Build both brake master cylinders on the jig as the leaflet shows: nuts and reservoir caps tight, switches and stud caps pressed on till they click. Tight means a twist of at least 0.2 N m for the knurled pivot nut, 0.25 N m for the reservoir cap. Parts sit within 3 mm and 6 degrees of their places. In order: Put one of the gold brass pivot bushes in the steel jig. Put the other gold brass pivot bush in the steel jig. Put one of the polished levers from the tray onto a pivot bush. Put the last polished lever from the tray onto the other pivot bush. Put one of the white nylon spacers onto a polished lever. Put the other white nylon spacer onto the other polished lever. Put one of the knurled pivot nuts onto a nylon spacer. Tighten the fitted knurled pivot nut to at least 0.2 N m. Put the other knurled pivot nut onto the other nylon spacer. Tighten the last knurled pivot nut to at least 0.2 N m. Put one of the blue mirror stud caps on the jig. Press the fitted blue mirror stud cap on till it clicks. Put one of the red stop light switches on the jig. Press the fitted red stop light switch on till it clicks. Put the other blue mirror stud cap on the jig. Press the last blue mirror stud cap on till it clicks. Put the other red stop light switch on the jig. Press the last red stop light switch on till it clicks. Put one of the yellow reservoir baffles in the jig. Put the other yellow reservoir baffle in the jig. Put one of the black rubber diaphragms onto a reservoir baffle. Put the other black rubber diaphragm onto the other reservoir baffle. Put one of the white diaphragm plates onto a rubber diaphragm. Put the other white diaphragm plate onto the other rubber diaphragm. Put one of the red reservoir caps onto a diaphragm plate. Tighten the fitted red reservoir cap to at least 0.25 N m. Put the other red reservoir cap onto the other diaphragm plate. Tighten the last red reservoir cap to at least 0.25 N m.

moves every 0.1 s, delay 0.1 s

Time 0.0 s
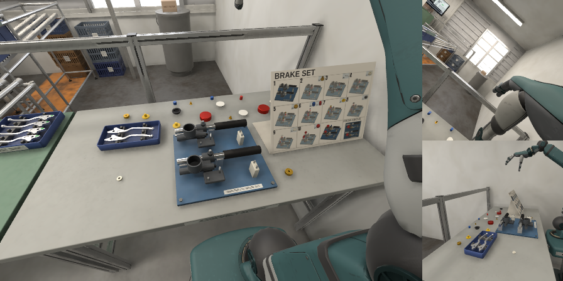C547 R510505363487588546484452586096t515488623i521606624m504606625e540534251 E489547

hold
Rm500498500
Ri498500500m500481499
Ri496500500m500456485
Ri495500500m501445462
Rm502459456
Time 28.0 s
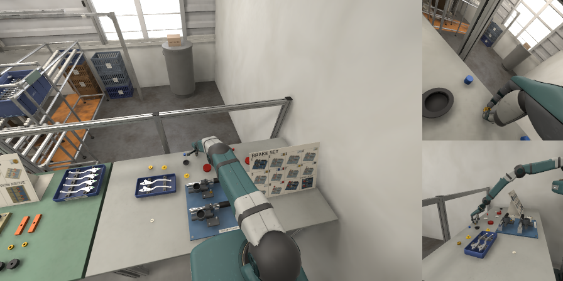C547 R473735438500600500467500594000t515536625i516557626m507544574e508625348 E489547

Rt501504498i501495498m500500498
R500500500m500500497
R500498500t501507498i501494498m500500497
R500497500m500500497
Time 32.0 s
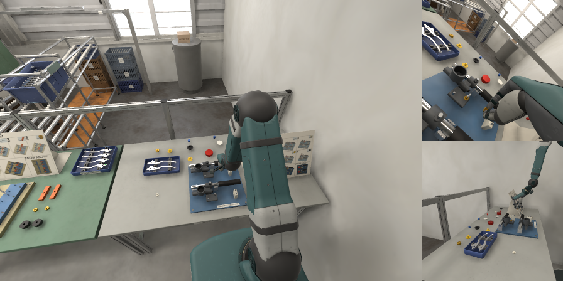C547 R514699383500600500484500599000t515537625i516556626m507544568e526561331 E489547

hold
hold
hold
R497502490499499500500
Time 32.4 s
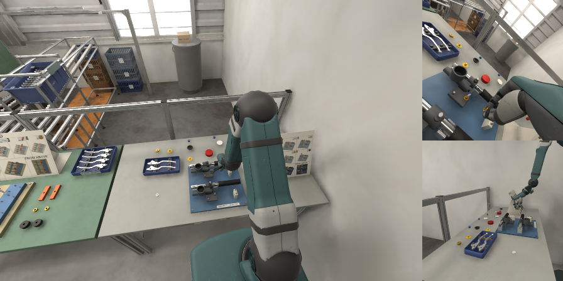C547 R513699383500600500484500599000t516537625i516557626m507544568e526561331 E489547

R494504478499498500500
R491504468499496500500
R488504462499495500500
R487507458499494500500
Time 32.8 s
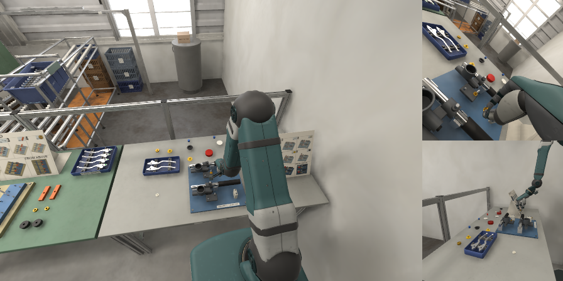C547 R509701369500600498478502598000t516537625i516557626m507544568e523560330 E489547

R487511458499494500500
R489514463500494500500
R491515471501495501500
R495515483
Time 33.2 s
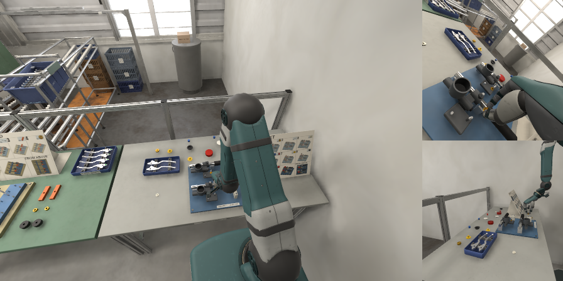C547 R506705356500600499471501596000t516537625i516557626m507544568e517564332 E489547

R498514494501499501500t500505498
R499510499
R499506501
R499503501
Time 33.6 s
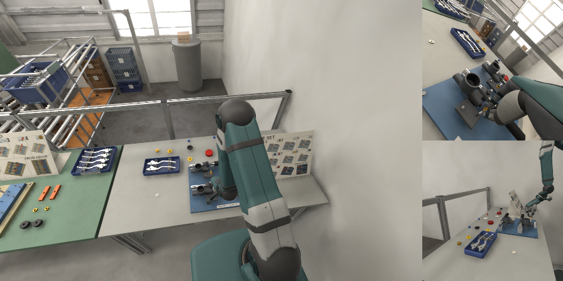C547 R505710354500600500470500596000t516537624i516557626m507544568e515570335 E489547

hold
R500501500
hold
hold
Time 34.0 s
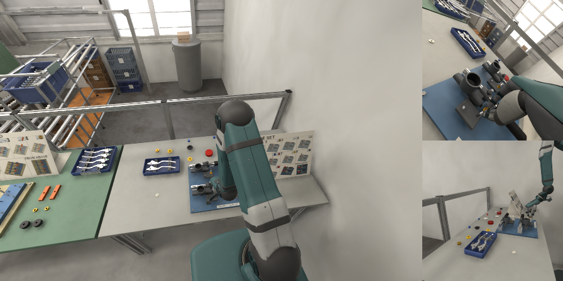C547 R505711354500600500470500596000t516537624i516557626m507544568e515570335 E489547

hold
R500501500
R500502501
R500503501
R501505500
R501505500
